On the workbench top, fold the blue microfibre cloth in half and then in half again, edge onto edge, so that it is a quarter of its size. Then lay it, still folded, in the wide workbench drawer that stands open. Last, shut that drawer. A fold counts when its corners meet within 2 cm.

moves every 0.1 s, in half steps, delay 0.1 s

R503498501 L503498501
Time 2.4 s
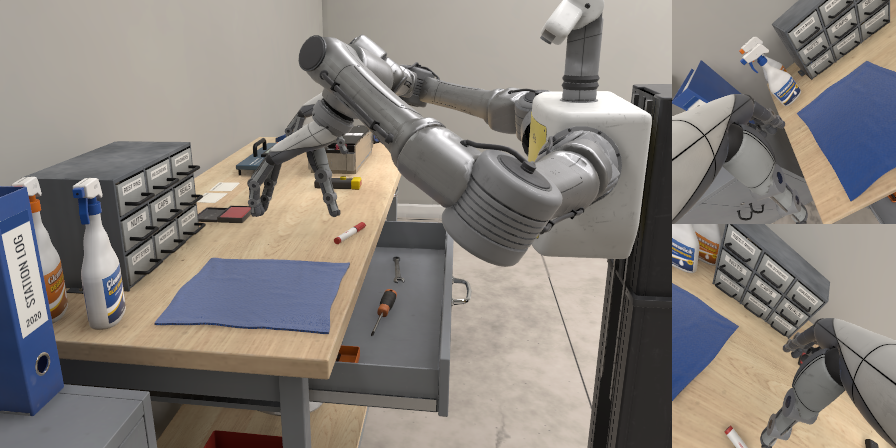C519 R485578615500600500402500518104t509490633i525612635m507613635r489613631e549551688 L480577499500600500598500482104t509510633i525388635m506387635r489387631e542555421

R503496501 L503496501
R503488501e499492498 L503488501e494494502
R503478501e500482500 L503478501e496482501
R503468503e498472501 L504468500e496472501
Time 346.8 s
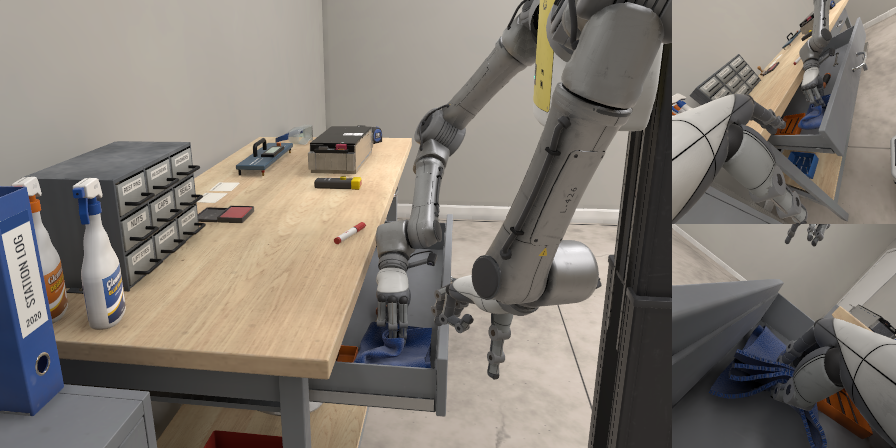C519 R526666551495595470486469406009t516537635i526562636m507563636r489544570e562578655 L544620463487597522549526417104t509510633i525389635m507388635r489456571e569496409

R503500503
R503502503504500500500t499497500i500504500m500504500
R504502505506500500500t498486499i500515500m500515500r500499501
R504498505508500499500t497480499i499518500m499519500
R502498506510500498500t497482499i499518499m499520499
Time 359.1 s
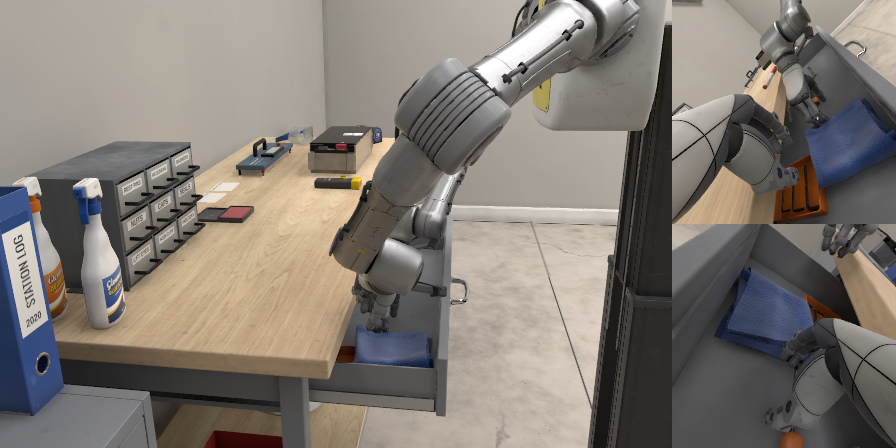C519 R523669577500600504455503411067t512509634i525592635m507593635r489543571e581585663 L509643525478594527502528404029t515472634i525426635m507426635r489457571e530535436

L491562516499502503500
L496554512
L496546508
R501500502 L494540507
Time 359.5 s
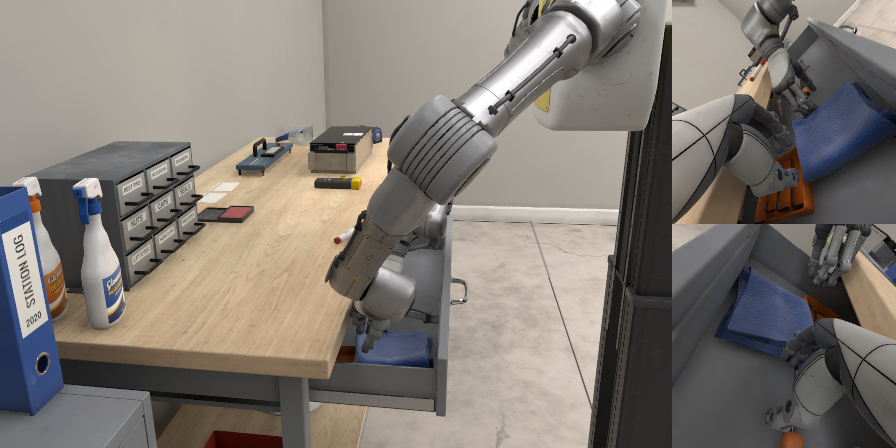C519 R523669577500600504455503411067t512509634i525592635m507593635r489543571e581585663 L508655528477594527501528404030t515472634i525426635m507426635r489457571e529545442

L493532505498500501500
Ri501501501 L494524502
L494514502
Lr501499501
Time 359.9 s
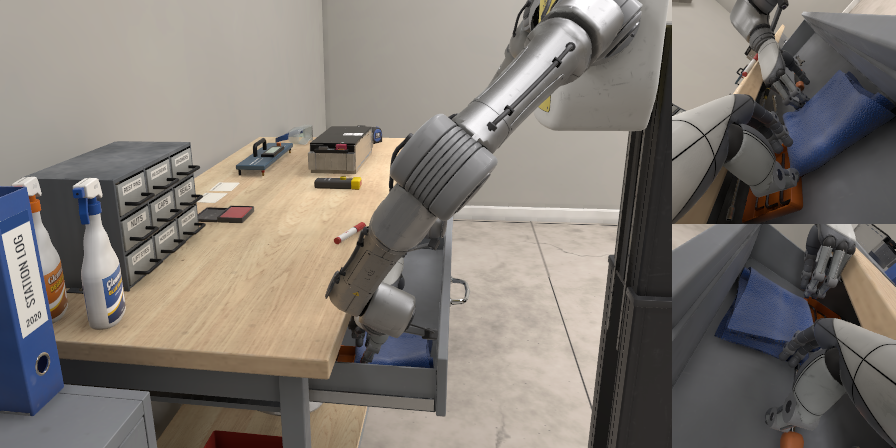C519 R523669577500600504455503411067t512509634i526593636m507593635r489543571e581585663 L507661528477593527500528404030t515472634i525426635m507426635r489457571e530549444

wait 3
Ri500500499
Ri499500499
R502500499
Lr500499501
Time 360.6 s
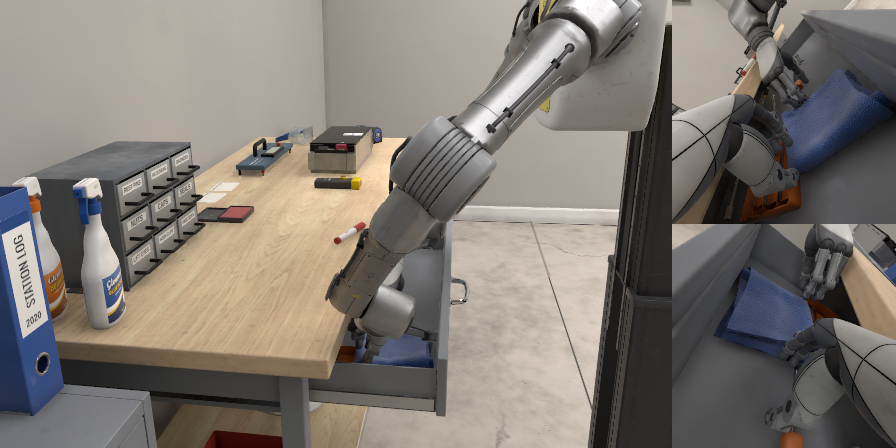C519 R523669577500600504455503411067t512509634i526593635m507593635r489543571e581585663 L508661528476593527500527404030t515472634i525426635m507426635r490457571e530549444

R500500500
Lr499500501
hold
hold
L498504505502502499500
